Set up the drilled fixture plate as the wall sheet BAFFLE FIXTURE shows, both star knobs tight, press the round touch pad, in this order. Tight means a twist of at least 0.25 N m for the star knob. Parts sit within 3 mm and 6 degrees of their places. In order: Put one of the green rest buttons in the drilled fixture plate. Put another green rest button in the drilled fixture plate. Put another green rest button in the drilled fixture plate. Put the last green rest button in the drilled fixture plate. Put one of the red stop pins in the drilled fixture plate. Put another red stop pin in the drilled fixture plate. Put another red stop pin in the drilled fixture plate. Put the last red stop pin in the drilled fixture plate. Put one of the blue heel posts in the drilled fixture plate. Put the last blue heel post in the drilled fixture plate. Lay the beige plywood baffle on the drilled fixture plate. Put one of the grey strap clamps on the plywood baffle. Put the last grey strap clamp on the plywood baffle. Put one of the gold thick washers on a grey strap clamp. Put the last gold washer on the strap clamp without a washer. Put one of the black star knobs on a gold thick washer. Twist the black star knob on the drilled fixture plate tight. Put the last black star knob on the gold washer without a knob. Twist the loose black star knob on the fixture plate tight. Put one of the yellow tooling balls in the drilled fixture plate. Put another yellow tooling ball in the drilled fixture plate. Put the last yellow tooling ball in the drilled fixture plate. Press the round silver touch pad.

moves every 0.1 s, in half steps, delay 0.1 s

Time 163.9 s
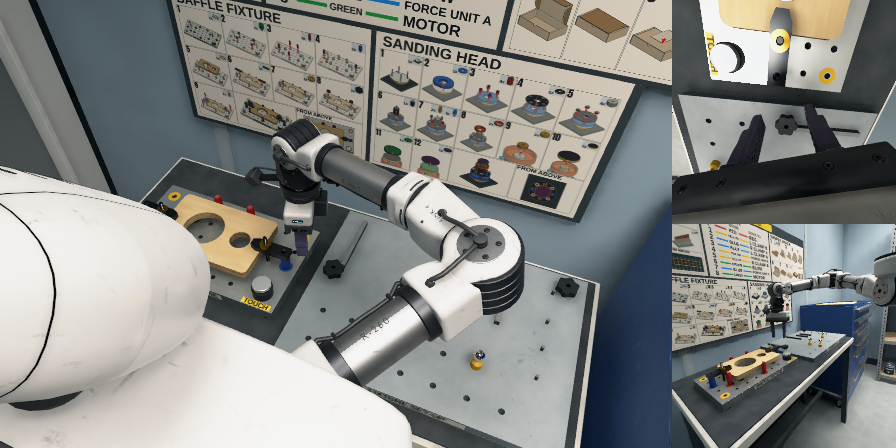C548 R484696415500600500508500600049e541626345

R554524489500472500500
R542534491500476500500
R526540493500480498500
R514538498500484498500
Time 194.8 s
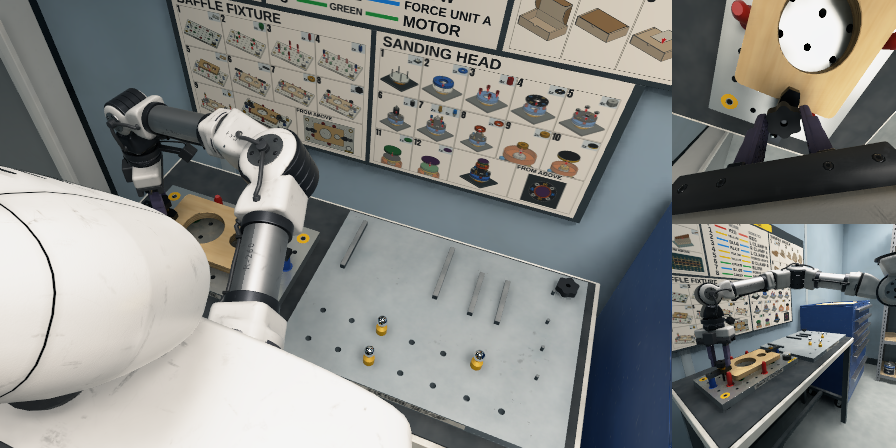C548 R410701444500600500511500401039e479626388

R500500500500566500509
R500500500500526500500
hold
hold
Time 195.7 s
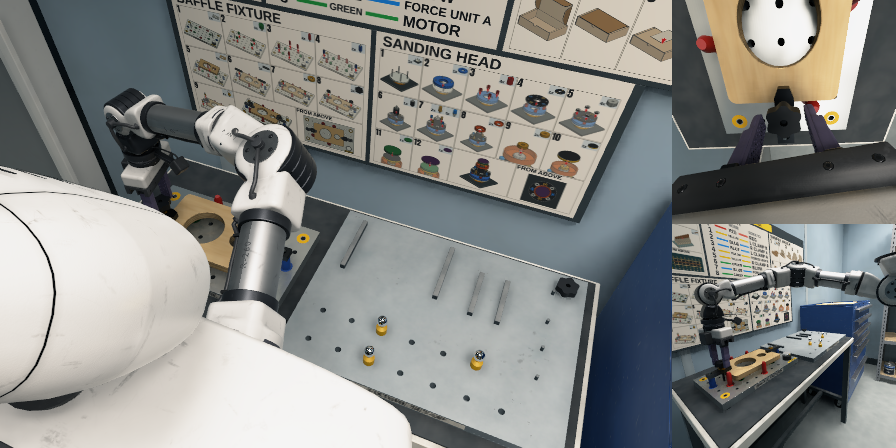C548 R410701444500600500477500403048e479625388

R500500500500390500500
R500500500500388500500
R500502500500388498500
R500502500500388498500
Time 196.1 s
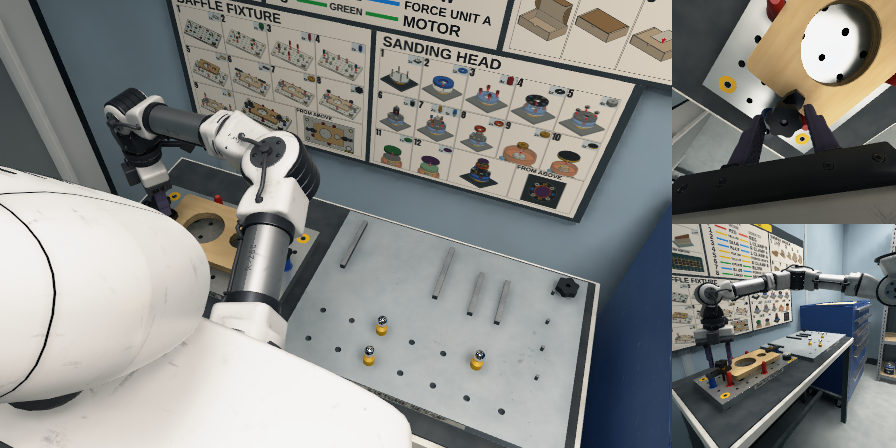C548 R410701444499600500550500414048e480628389

R500500500500388500500
R500500500500388500500
R500500500500390500500
R498498500500390500500
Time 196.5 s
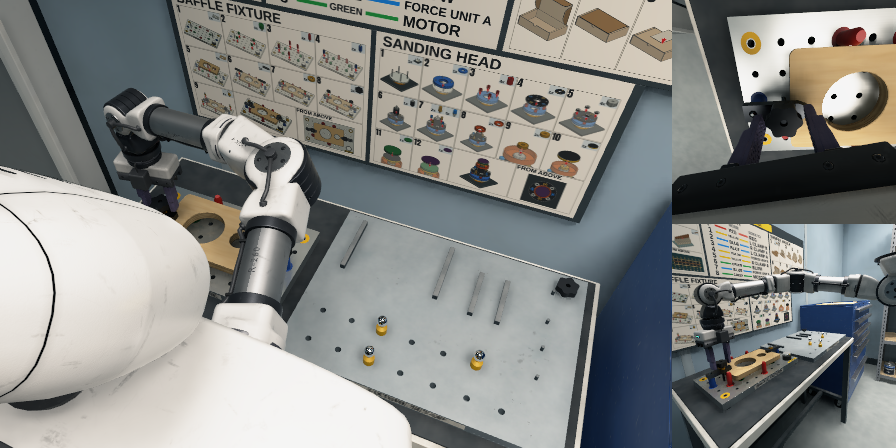C548 R410701444500600500599500487048e481631389

R500500500500388500500
R500500500500388500500
R500500500500388500500
R500500500500390500500
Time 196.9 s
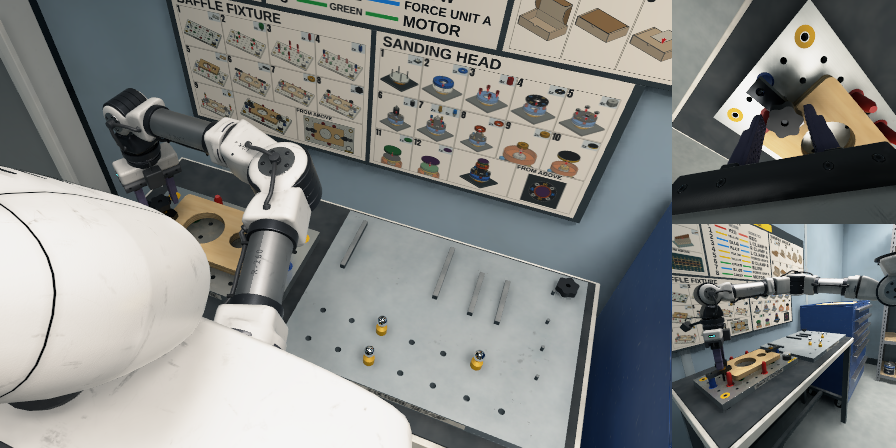C548 R410701444500600500578500563048e481634390

R500500500500390500500
R500500500500388500500
R502500500500388500500
R500500498500388500500
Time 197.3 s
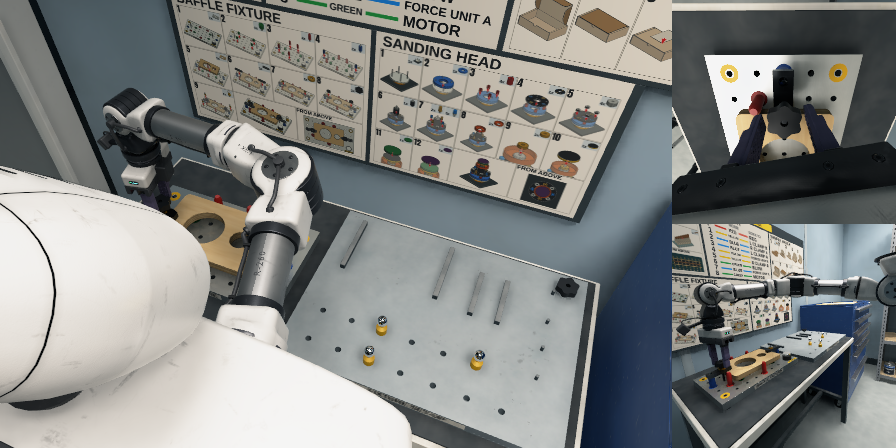C548 R410701444500600500509500600048e482636390

R500500498500388500500
R500500500500388500500
R500500502500390500500
R500500502500390498500
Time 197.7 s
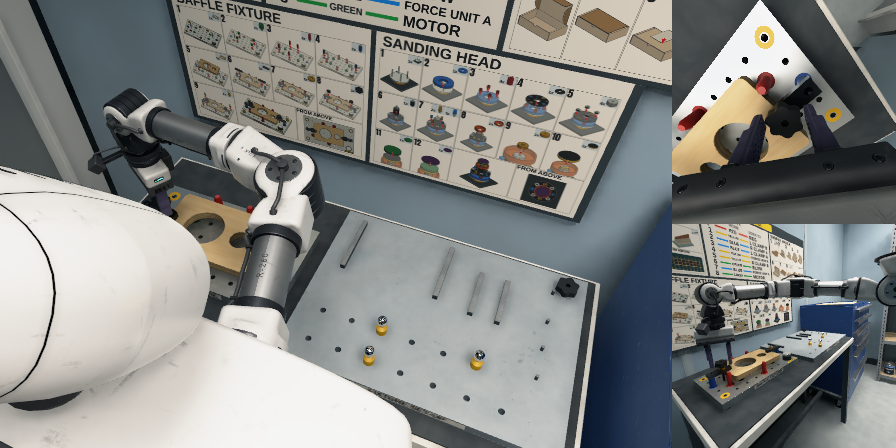C548 R410701444500600501434500575048e482638390

R500500500500388498500
R500500500500388500500
R500500500498388500500
R500500500500390500500
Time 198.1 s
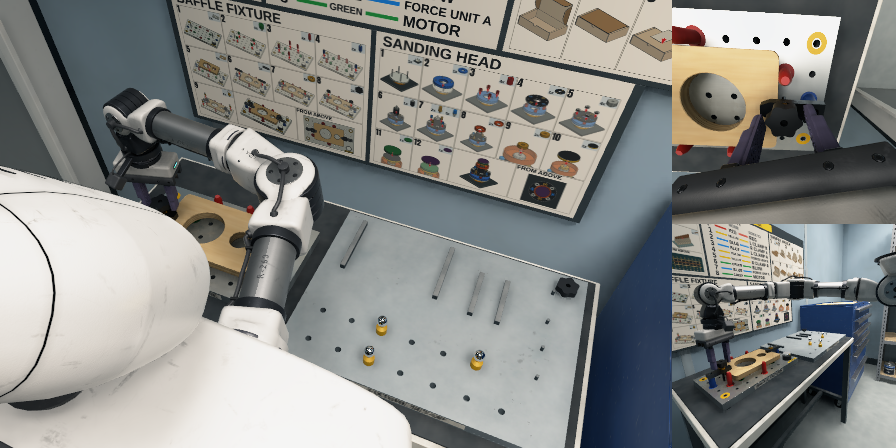C548 R410701444500600501400500504048e482639390

R500500500500396500500
R500500500500434500500
R500500500500474500500
hold
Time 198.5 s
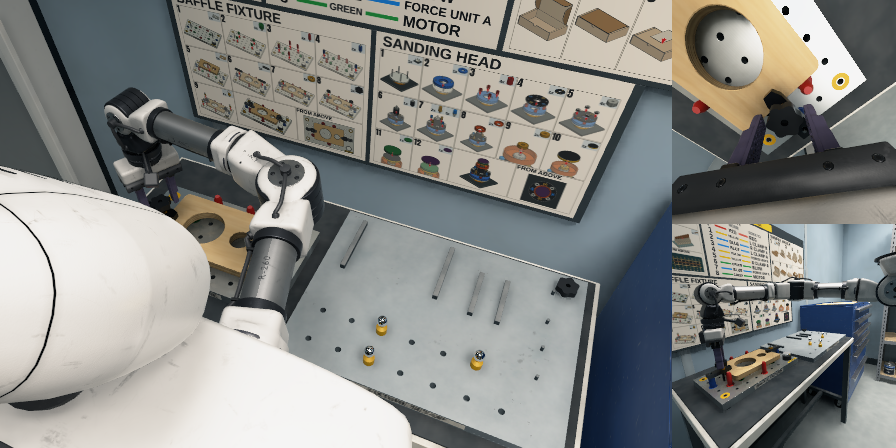C548 R410701444500600500420500440048e482640390

R500500500500500500477
hold
hold
hold
hold
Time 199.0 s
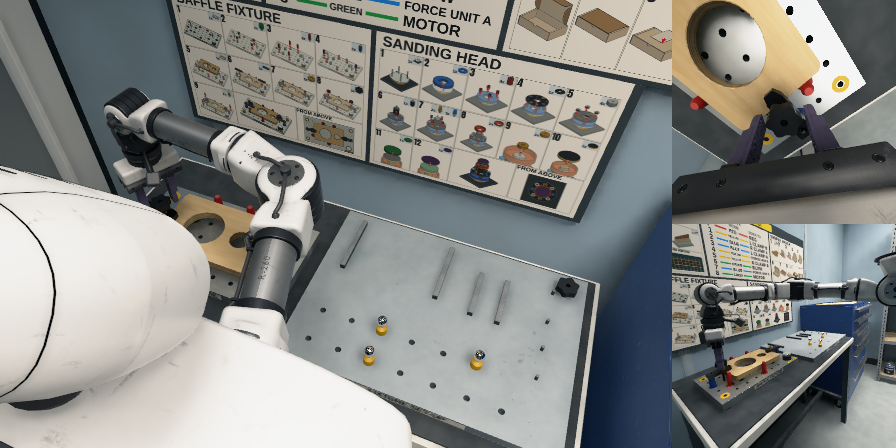C548 R410701444500600500421500438043e482640390

hold
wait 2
R500502500500546500500
R500502500500592500500
R500502500500612500500
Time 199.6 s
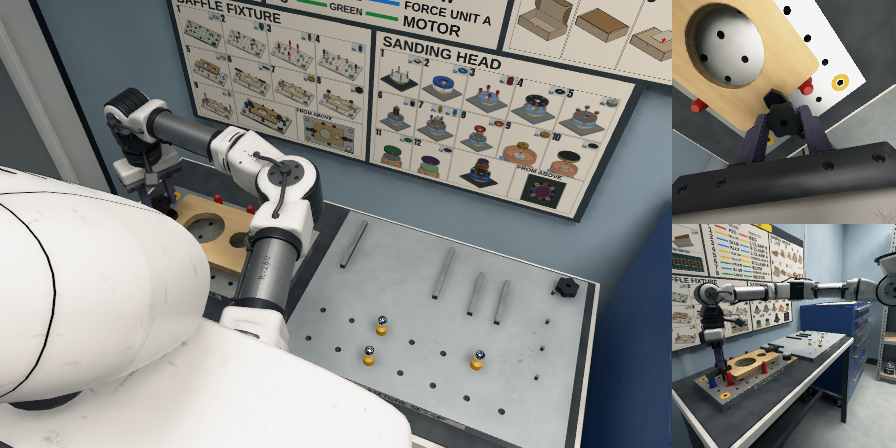C548 R410701444500600500415500448039e482640390

R500502500500612500500
R500500498500612500500
R500500498500612500500
R500500498500614500500
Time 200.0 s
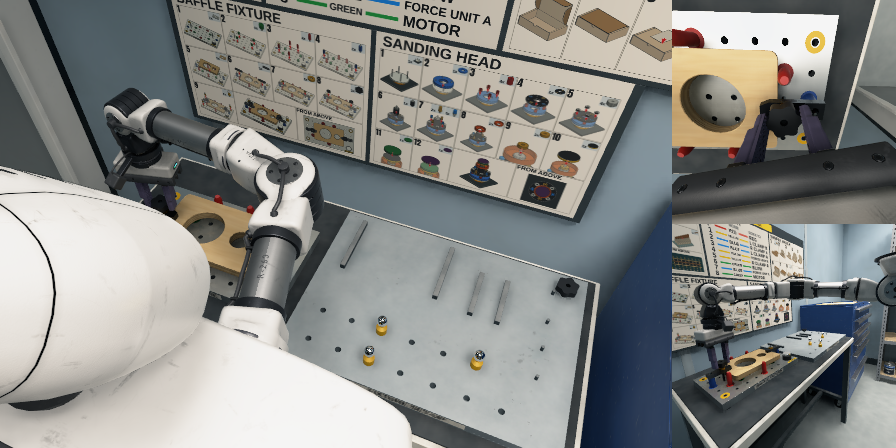C548 R410701444500600500401500516039e482639390

R500502498500614500500
R500502500500612500500
R500502500500612500500
R500502500500614500500
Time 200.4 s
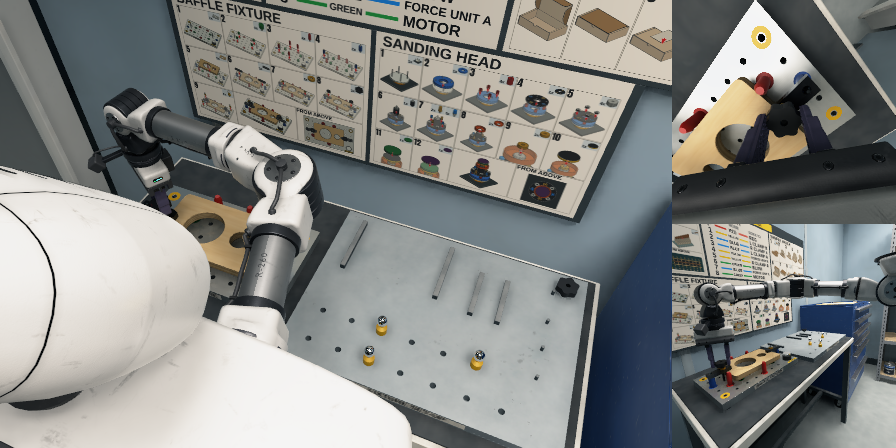C548 R410701444500600500453500588039e482637390

R500502500500614500500
R500502500500612500500
R498502500500612500500
R498502500500614500500
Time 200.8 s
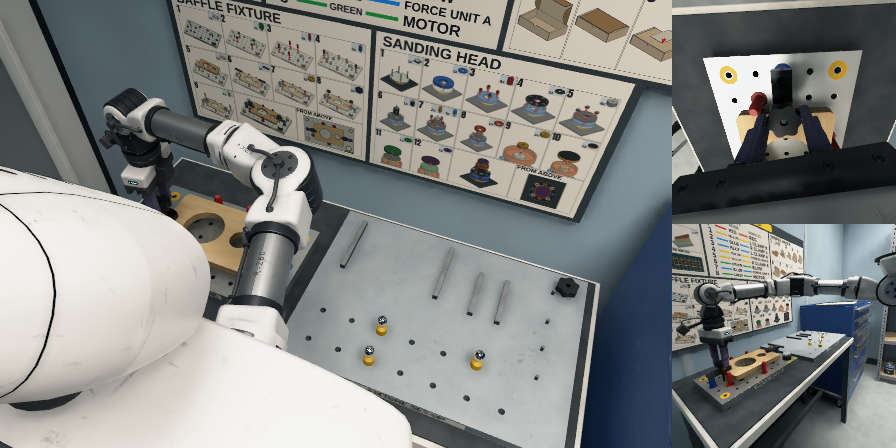C548 R410701444500600500523500597039e481635390

R498502500500614500500
R500500500500612500500
R500500500500612500500
R500500500500614500500
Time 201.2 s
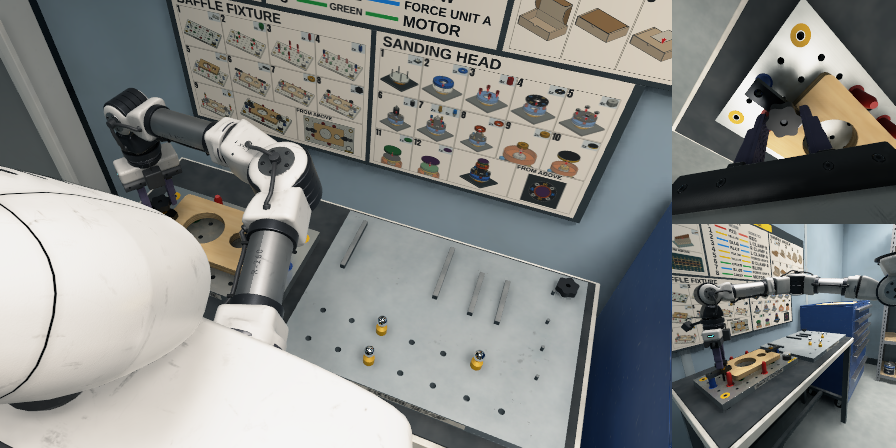C548 R410701444500600500587500550039e481633389

R500500500500614500500
R500500500500614500500
R500500500500614500500
R500500500500614500500
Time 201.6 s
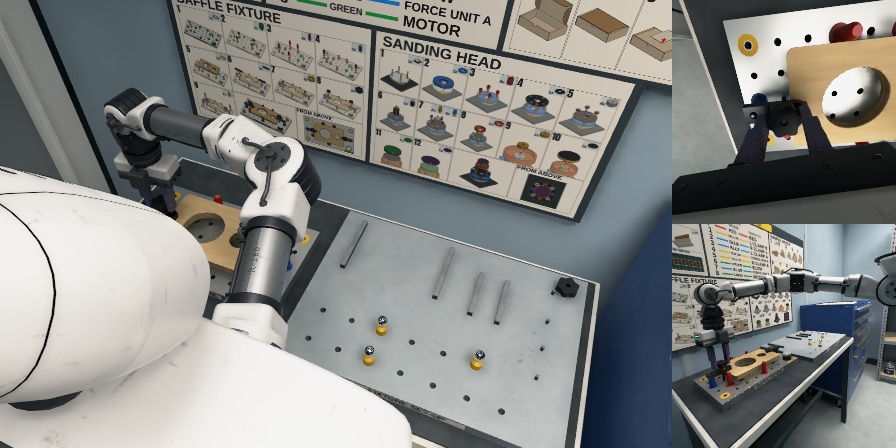C548 R410701444500600500592500462039e480630389

R500500500500610500500
R500500500500586500500
R500500500500558500500
R500500500500482500500
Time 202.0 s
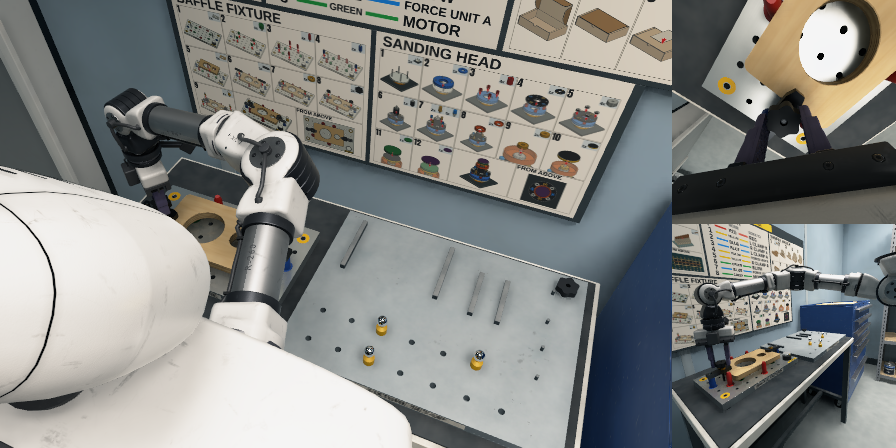C548 R410701444499600500544500410038e480628389

hold
hold
hold
hold
R500500500500496500515
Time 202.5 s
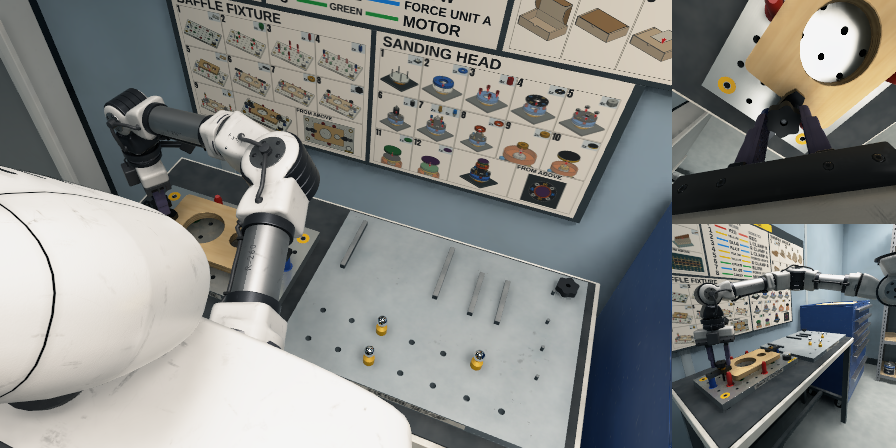C548 R410701444499600500549500413037e480628389

R500500500500496500513
hold
hold
R500494500
R500480500
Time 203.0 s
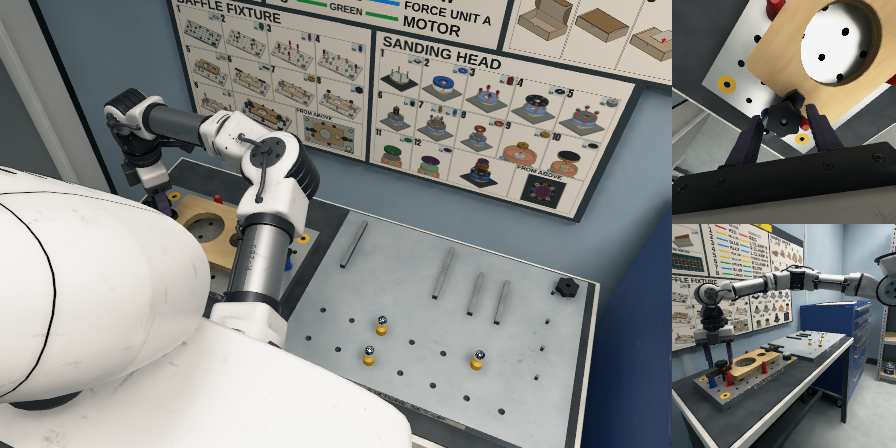C548 R410701444499600500551500414052e480628389

R508462498500496500500
R526448495500488500500
R550444489500480500500
R578452482500472500500
